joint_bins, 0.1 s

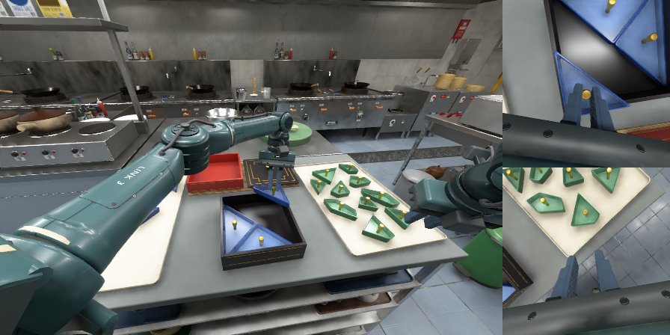R joints 108 55 -99 118 -100 79 -115, 477 -212 1018, 42 0 -91, 0 -100 0, 25. L joints 93 10 -100 39 111 -101 -142, 566 125 942, -31 -6 -95, -16 99 -1, 12. Torso joints 369. Base. Head 21 33. Camera 112 32 1317, 78 30 -55, 36 -93 0

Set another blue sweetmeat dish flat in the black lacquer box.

128 128 128 128 128 128 128 59 128 130 126 132 129 130 130 1 128 128 128 128 128 128
